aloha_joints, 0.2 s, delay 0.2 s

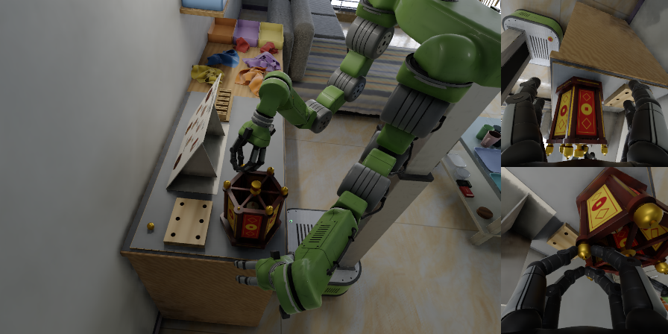R joints -42 11 38 86 129 140 32, 470 172 1029, 30 34 -89, -74 67 1, 15, tips 18 -15 146, 18 16 146, -18 5 146, -18 -5 145. L joints 53 -7 88 18 134 160 -102, 385 445 945, 11 -48 -87, 97 23 0, 126, tips 18 74 147, 18 -74 147, -18 -74 147, -18 74 147. Torso joints 722. Base. Camera 475 736 1645, -4 -68 -74, -100 -3 8
[0.928, -0.119, 1.533, 0.321, 2.347, 2.798, -1.789, 1.00, 0.018, 0.074, 0.147, 0.018, -0.074, 0.147, -0.018, -0.074, 0.147, -0.018, 0.074, 0.147, -0.735, 0.188, 0.672, 1.509, 2.256, 2.442, 0.558, 0.12, 0.018, -0.015, 0.146, 0.018, 0.016, 0.146, -0.018, 0.005, 0.146, -0.018, -0.005, 0.145, 0.722, 0.000, 0.000, 0.000]

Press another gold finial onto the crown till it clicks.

[0.928, -0.119, 1.533, 0.321, 2.347, 2.798, -1.789, 1.00, 0.018, 0.074, 0.147, 0.018, -0.074, 0.147, -0.018, -0.074, 0.147, -0.018, 0.074, 0.147, -0.735, 0.187, 0.670, 1.511, 2.259, 2.439, 0.560, 0.16, 0.018, -0.019, 0.147, 0.018, 0.018, 0.147, -0.018, 0.008, 0.146, -0.018, -0.008, 0.146, 0.722, 0.000, 0.000, 0.000]
